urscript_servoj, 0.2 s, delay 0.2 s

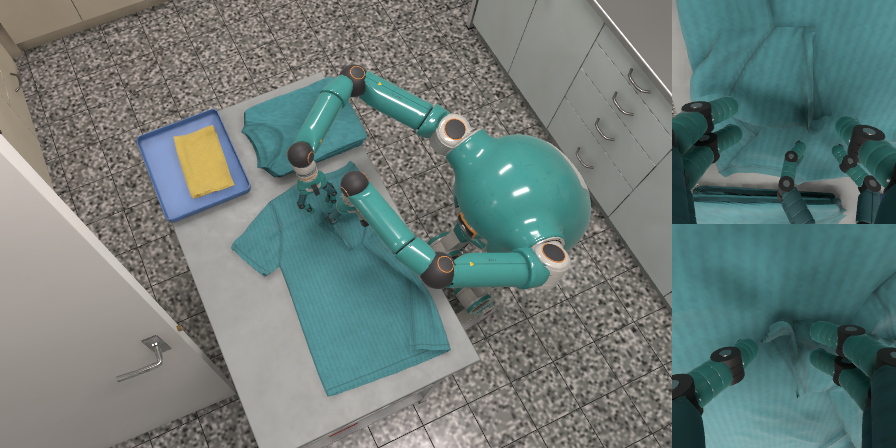R joints 120 87 -80 97 -61 87 40, 513 -273 63, -8 26 -96, -99 3 10, 38, tips 0 -28 146, 12 27 147, -12 27 147. L joints 140 17 -71 64 107 -95 -103, 465 -173 132, -1 -11 -99, 100 -5 -1, 71, tips 0 48 145, 12 -41 147, -12 -39 147. Torso joints 342. Base. Camera 849 483 1794, -18 -36 -92, -88 48 -1
servoj([2.0906, 1.5124, -1.3888, 1.6847, -1.0691, 1.5158, 0.6900]) # right
rq_move(178) # right
set_thumb([0.000, -0.028, 0.146]) # right
set_index([0.012, 0.027, 0.147]) # right
set_middle([-0.012, 0.027, 0.147]) # right
servoj([2.4421, 0.3027, -1.2402, 1.1117, 1.8640, -1.6585, -1.8029]) # left
rq_move(112) # left
set_thumb([0.000, 0.048, 0.145]) # left
set_index([0.012, -0.041, 0.147]) # left
set_middle([-0.012, -0.039, 0.147]) # left
set_torso([0.342])
set_base([0.000, 0.000, 0.0000])

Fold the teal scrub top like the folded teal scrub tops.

servoj([2.0507, 1.7409, -1.3343, 1.7488, -0.9612, 1.5087, 0.5494]) # right
rq_move(154) # right
set_thumb([0.000, -0.035, 0.146]) # right
set_index([0.012, 0.034, 0.147]) # right
set_middle([-0.012, 0.034, 0.147]) # right
servoj([2.4223, 0.1739, -1.2553, 0.8749, 1.8407, -1.6614, -1.9345]) # left
rq_move(154) # left
set_thumb([0.000, 0.033, 0.145]) # left
set_index([0.012, -0.032, 0.147]) # left
set_middle([-0.012, -0.033, 0.147]) # left
set_base([0.000, 0.000, -0.0001])
